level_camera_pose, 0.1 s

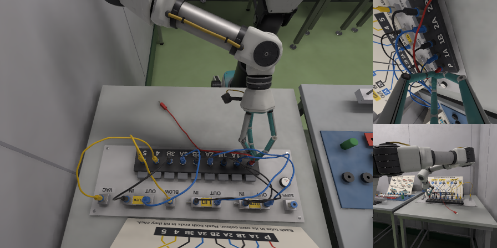R 187 569 168, 6 75 -66, 81 35 47, 0, tips 0 -4 200, -2 3 197, -6 1 200. Base. Camera 654, -1 90 43, 100 1 0
R547642292506575434581535547000t500500500i500500500m500500500 B500500500

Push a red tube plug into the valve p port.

R547641292506575434581535547031t500522491i483485489m528486486
